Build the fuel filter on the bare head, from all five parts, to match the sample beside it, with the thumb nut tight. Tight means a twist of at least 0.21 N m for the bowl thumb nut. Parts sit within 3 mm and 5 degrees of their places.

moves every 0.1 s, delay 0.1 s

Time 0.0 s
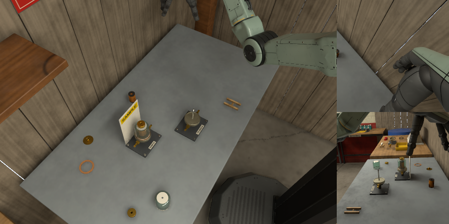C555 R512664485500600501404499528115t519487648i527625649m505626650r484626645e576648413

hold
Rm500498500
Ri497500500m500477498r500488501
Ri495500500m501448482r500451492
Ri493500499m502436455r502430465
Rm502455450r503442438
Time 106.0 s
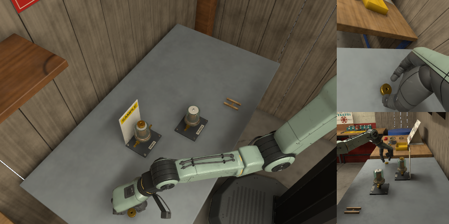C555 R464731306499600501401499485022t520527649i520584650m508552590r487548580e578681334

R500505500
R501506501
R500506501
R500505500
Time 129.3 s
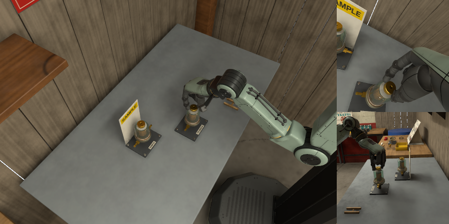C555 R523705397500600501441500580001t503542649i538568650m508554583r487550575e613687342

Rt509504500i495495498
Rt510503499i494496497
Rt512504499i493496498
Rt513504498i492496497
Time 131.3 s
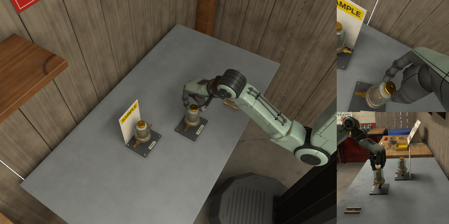C555 R523705397500600501441500580001t503541648i537569650m508554583r487550575e613687342

Rt509504500i494495498
Rt510504499i493496498
Rt512504499i492495498
Rt513505498i492495497
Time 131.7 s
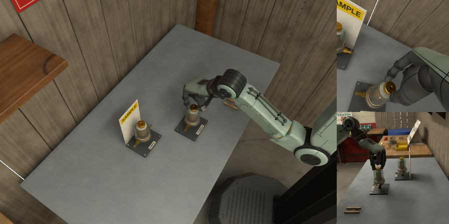C555 R523705397500600501441500580007t506537649i532573651m508554583r487550575e613687342

Rt513506498i492493497
Rt512508498i494492498
hold
Rt504500500i498501500
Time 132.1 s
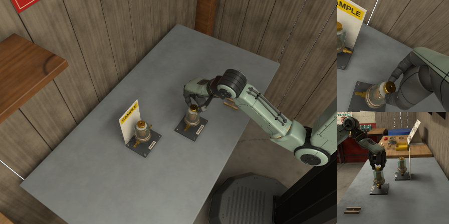C555 R523705397500600501441500580013t518533649i522576651m508554583r487550575e613687342

Rt502497499i499504499
Rt501496499i499504499
Rt495498500i504503500
Rt487502500i512499500
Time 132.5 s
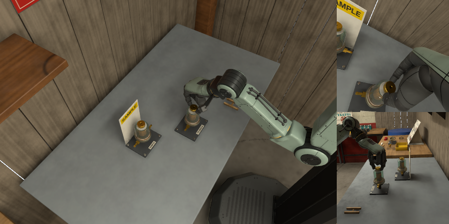C555 R523705397500600501441500580018t520529648i520579650m508554583r487550575e613687342

Rt482507500i517494500
Rt485510500i515491500
Rt493509500i506491500
Rt502510500i498491499
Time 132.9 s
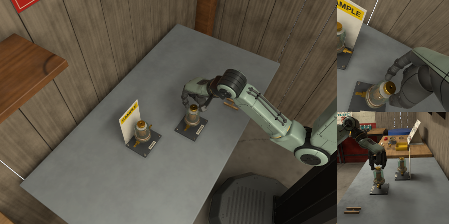C555 R523705397500600501441500580008t501536649i539573651m508554583r487550575e613687342

Rt508510500i494490498
Rt509506500i495493498
hold
Rt509504500i495494498
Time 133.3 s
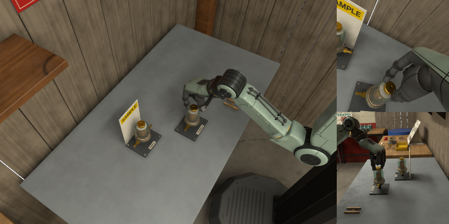C555 R523705397500600501441500580001t503541649i537569651m508554583r487550575e613687342

Rt509504499i494495497
Rt510504499i493495497
Rt511505498i494495497
Rt511505498i494494497
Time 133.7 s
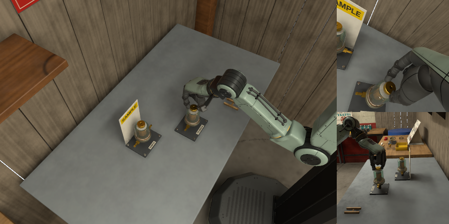C555 R523705397500600501441500580007t507537649i532573651m508554583r487550575e613687342

Rt510506498i494493497
Rt509507499i495493498
Rt503500500i498501500
Rt501498500i500503500
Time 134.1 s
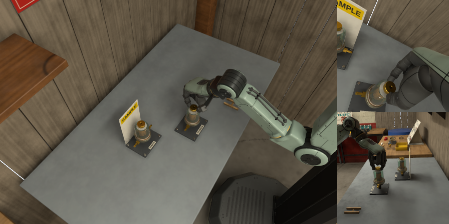C555 R523705397500600501441500580012t514533649i525576651m508554583r487550575e613687342

Rt500496500i501504500
Rt498497500i503502500
Rt493501500i508499500
Rt489505500i511495500
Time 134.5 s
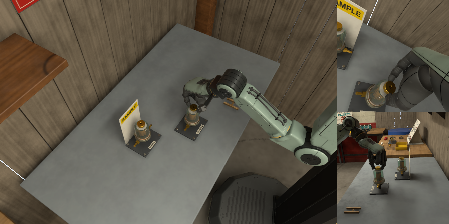C555 R523705397500600501441500580018t513530649i528579651m508554583r487550575e613687342

Rt488508500i511492500
Rt493508500i506493500
Rt500509500i499492499
Rt507510499i495491498
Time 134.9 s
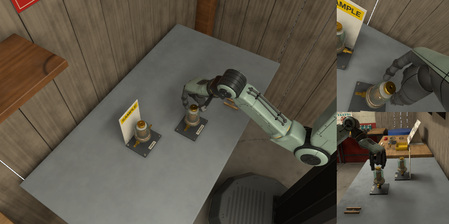C555 R523705397500600501441500580005t500538649i540571651m508554583r487550575e613687342

Rt509509499i494491498
Rt508505499i495494498
hold
hold
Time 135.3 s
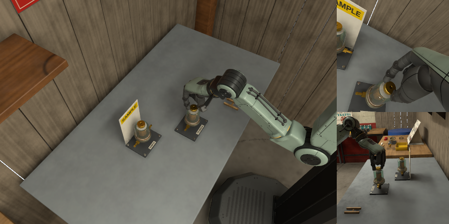C555 R523705397500600501441500580001t503541649i536569651m508554583r487550575e613687342

Rt507505500i497494498
hold
Rt508505500i497494498
Ri496494498
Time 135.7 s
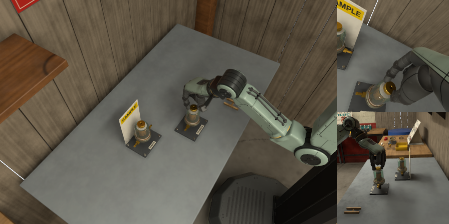C555 R523705397500600501441500580003t504540649i536570651m508554583r487550575e613687342

hold
hold
Rt504506499i498494498
Rt500502500i501499499
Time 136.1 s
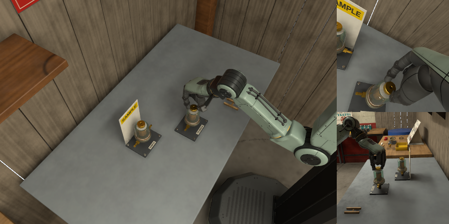C555 R523705397500600501441500580005t505539649i534571651m508554583r487550575e613687342

Rt497498500i504503500
Rt498497500i502504500
Rt504494500i497506500
Rt510492500i490507500
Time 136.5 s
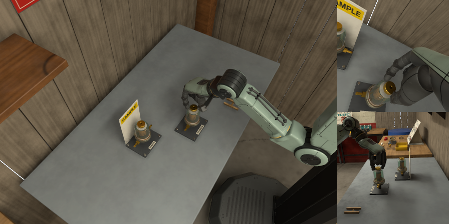C555 R523705397500600501441500580010t504535649i536575651m508554583r487550575e613687342

Rt514493500i486506500
Rt499501500i501500500
Rt501501500i499501500m500499503r500499501
Rt506500499i494502499m500499505r500498505
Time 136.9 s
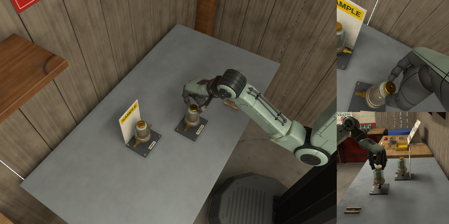C555 R523705397500600501441500580016t510532649i530579651m508554584r487550575e613687342

Rm500499505
Rm500499504
Rt502505500i499495500
Rt501504500i500496500
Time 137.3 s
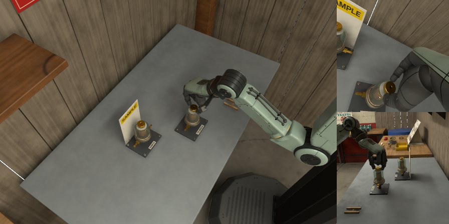C555 R523705397500600501441500580016t519531648i521581650m508552590r487548579e613687342

Rt500499500i500495500
Ri500495500
Rt500501500i500499500
R500501500t500506500i500496499m500500498r500500499
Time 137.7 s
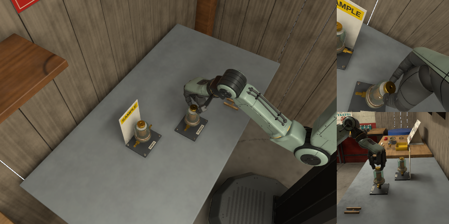C555 R523705397500600501441500580015t519530648i521577651m508552590r487548579e613687342

Rt501509499i501493498m500499496r500500496
hold
Rt501509498i501492498m500500496r500500496
Rm500500496r500500497
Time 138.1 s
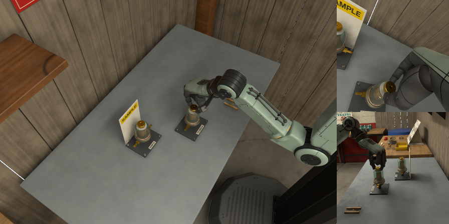C555 R523705397500600501441500580012t519533649i521576650m508552586r487548575e613687342

Rm500500496r500500497
Rm500500496r500501497
hold
Rm500500496r500501497
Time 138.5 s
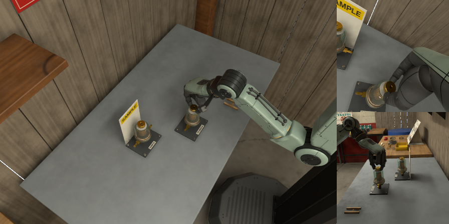C555 R523705397500600501441500580012t519533649i521576650m508552581r487549571e613687342

hold
Rm500501497r500501497
hold
hold
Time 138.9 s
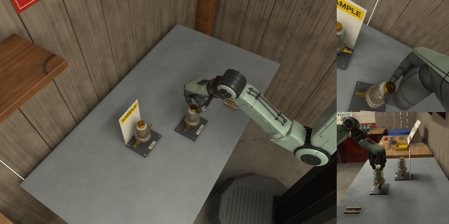C555 R523705397500600501441500580013t519533649i521576650m508553577r487550568e613687342

Rm500501499r500502499
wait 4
Rt501503499i501497499m500500501r500500501
Rt500496500i500504500m500500503r500499502
Rt498496500i502504500m500500504r500499503
Rt492498500i508502500r500499503
Rt485503500i514497500m500500503
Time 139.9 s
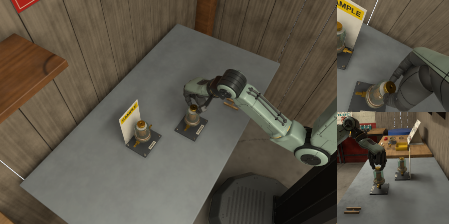C555 R523705397500600501441500580018t518530649i522580650m509554579r487551570e613687342

Rt483508500i515492500r500500502
Rt488510500i510491500
Rt498509500i503492499m500500501r500500502
Rt505510500i496491499m500500501
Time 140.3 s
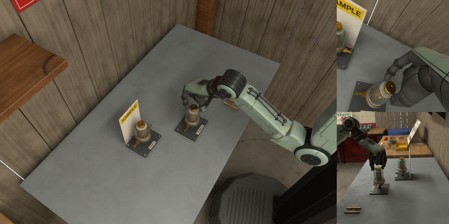C555 R523705397500600501441500580006t500537649i539572650m508554582r487551572e613687342

Rt508509499i494491498m500500502
Rt508505500i495493498
Rt508504500i495494498
Rt509503500i495495498r500500501
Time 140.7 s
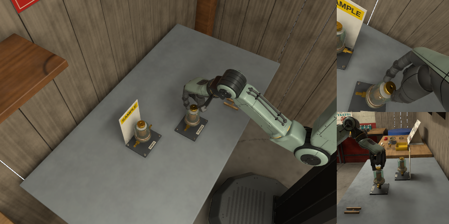C555 R523705397500600501441500580001t503541649i536569650m508554584r487551573e613687342

Rt511503499i494496497
Rt512503499i493496497
Rt512504498i492495497
Rt512506498i493494497
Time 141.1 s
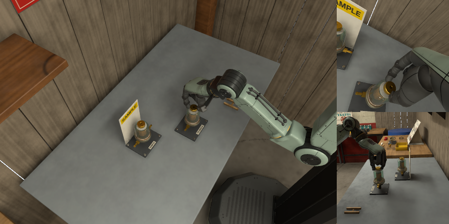C555 R523705397500600501441500580009t509536649i530574650m508554584r487551574e613687342

Rt511507498i494493498
Rt509508498i496492498
Rt504499500i497501500
Rt502496500i499504500m500500501
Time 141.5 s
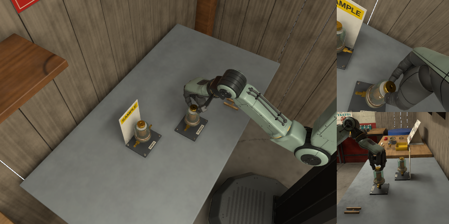C555 R523705397500600501441500580013t518533649i522576650m508554584r487551574e613687342

Rt500496500i500505500
Rt495498500i505503500
Rt488502500i512498500
Rt484507500i516493500
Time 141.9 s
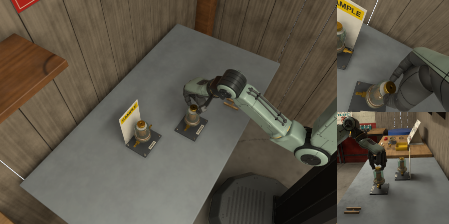C555 R523705397500600501441500580019t516529649i524581650m508554585r487551574e613687342

Rt485509500i513491500
Rt493509499i505491499
Rt502510499i498491498
Rt508510499i494490498
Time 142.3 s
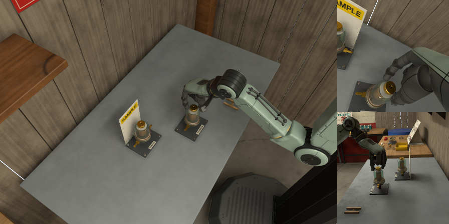C555 R523705397500600501441500580004t500539649i539570650m508554585r487551574e613687342

Rt509505501i495493499
Rt508504500
Rt509503500i495495498
Rt510503499i494495497
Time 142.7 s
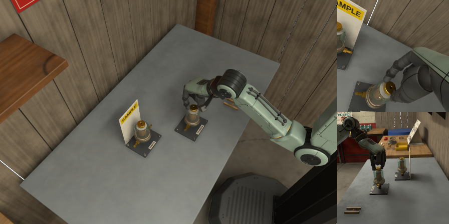C555 R523705397500600501441499580002t503541649i536569651m508554585r487551574e613687342

Rt511503499i492496497
Rt512504498i492495497
Rt512505498i492494497
Rt511507498i493493497
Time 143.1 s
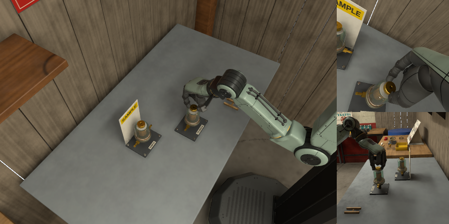C555 R523705397500600501441500580010t511535649i528575650m508554585r487551574e613687342

Rt510508498i495492498
Rt505500500i497501500
Rt503497500i499503500
Rt501496500i500505500
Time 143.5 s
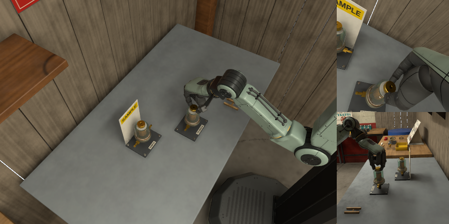C555 R523705397500600501441500580014t518532649i521577650m509554585r487551574e613687342

Rt498497500i503503500
Rt490500500i509500500
Rt485505500i515495500
Rt484509500i515492500
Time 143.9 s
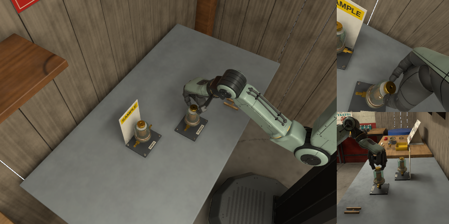C555 R523705397500600501441500580018t512529649i527580650m509554585r487551574e613687342

Rt490509500i509491500
Rt499509500i501491499
Rt506510499i495491498
Rt508509499i494491498
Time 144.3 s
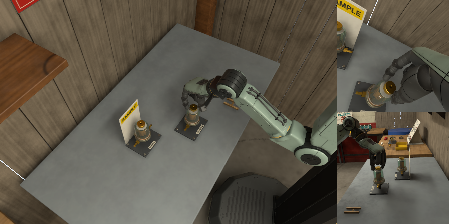C555 R523705397500600501441500580002t501540649i538569650m509554585r487551574e613687342

Rt508505500i495494498
Rt508504500i495494498
Rt509503500i494495498
Rt511503499i494495497
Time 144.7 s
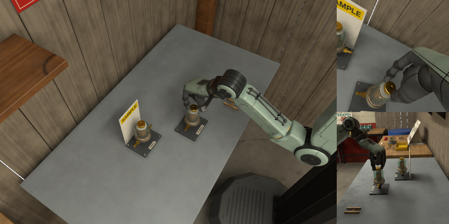C555 R523705397500600501441500580003t504540649i535570651m509554585r487551574e613687342

Rt512504498i493495497
Rt512505498i493495497
Rt512506498i493494497
Rt510508498i494493498
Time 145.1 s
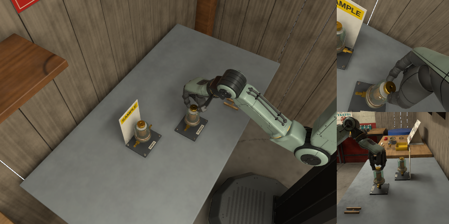C555 R523705397500600501441500580011t512534649i527575650m509554585r487551574e613687342

Rt508509498i496492498
Rt503498500i497502500
Rt502496500i499505500
Rt500496500i501505500
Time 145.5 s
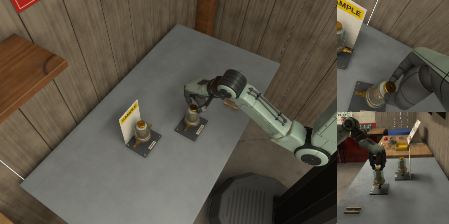C555 R523705397500600501441500580015t518532649i521577650m509554585r487551574e613687342

Rt494498500i507502500
Rt486503500i513497500
Rt483508500i516492500
Rt487510500i511491500
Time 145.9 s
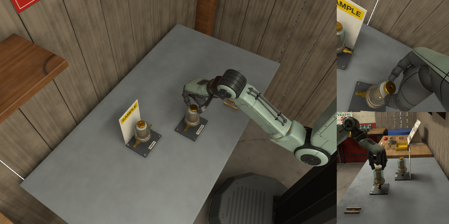C555 R523705397500600501441500580017t509530649i531579651m509554585r487551574e613687342

Rt496509499i504491499
Rt504510499i497491498
Rt508509499i494491498
Rt508505500
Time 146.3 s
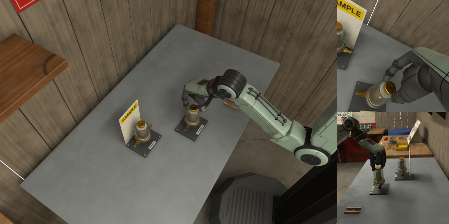C555 R523705397500600501441500580001t502541649i538569650m509554585r487551574e613687342

Rt508504500i495494498
Rt509503500i495495498
Rt510503499i494495497
Rt511504499i493495497
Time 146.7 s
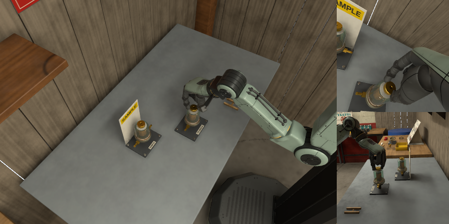C555 R523705397500600501441500580004t505539649i534571651m509554585r487551574e613687342

Rt511504498i492495497
Rt512506498i493494497
Rt511507498i493493498
Rt510508498
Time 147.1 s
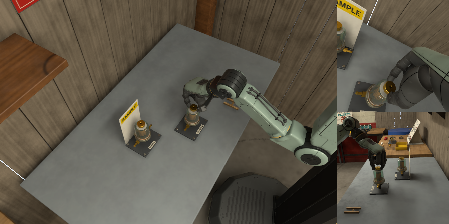C555 R523705397500600501441500580011t514534649i525575650m509554585r487551574e613687342

Rt505499500i497501500
Rt502497500i499504500
Rt501496500i500505500
Rt496497500i504503500
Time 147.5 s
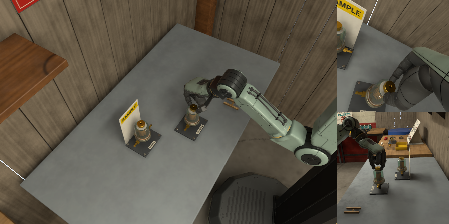C555 R523705397500600501441500580016t519531649i521579650m509554585r487551574e613687342

Rt489501500i510499500
Rt483506500i515494500
Rt485509500i515491500
Rt493509499i508491499
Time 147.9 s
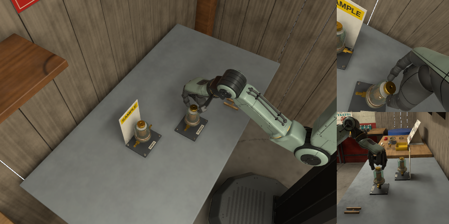C555 R523705397500600501441500580014t505532649i534577651m509554585r487551574e613687342

Rt501510500i499491499
Rt507510500i494491498
Rt508509500i494491498
Rt508504500i495494498
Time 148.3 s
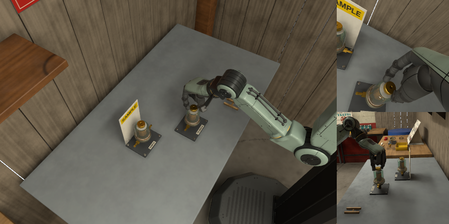C555 R523705397500600501441500580001t502541649i537569650m509554585r487551574e613687342

Rt509503500i495495498
Rt510503499i494495497
Rt510504498i493495497
Rt511504498i493495497
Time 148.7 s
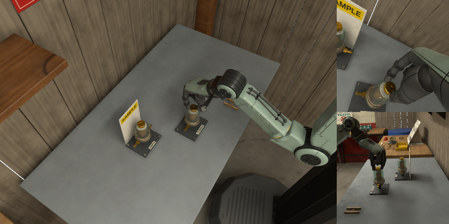C555 R523705397500600501441500580006t506538649i533572650m509554585r487551574e613687342

Rt512505498i493495497
Rt511507498i493494497
Rt510508498i494493498
Rt508509498
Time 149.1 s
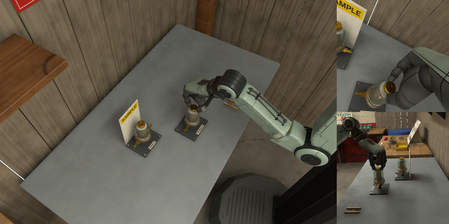C555 R523705397500600501441500580012t515533649i524576650m509554585r487551574e613687342

Rt503498500i498502500
Rt501495500i500505500
Rt499496500i502504500
Rt492499500i508502500
